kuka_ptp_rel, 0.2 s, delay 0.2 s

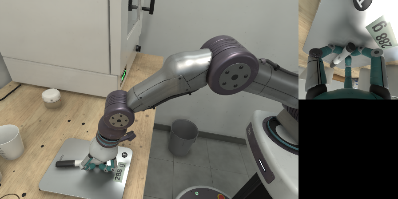R joints -13 64 66 34 -93, 583 120 20, 26 6 -96, -28 96 -2, 17, tips 0 -20 112, 11 6 109, -11 7 109. Torso joints 709. Camera 454 388 509, 3 -78 -63, -99 -13 12

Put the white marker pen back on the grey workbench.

PTP_REL {A1 0.00, A2 -1.41, A3 0.30, A4 1.09, A5 0.00}
GRIP(1.7)
SET_middle({middle_x 0.4, middle_y -0.2, middle_z -1.2})
